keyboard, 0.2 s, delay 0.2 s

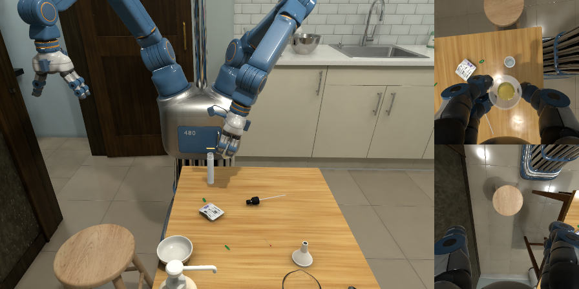R -475 274 846, 0 100 0, 100 0 -3, 115, tips 0 -72 116, 15 70 117, -15 70 117. L 25 433 792, -33 94 -5, 4 7 100, 32, tips 0 27 116, 15 -28 118, -15 -26 117. Camera 579, 0 48 88, 100 0 0

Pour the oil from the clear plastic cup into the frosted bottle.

L> a3 f1 l3 x14
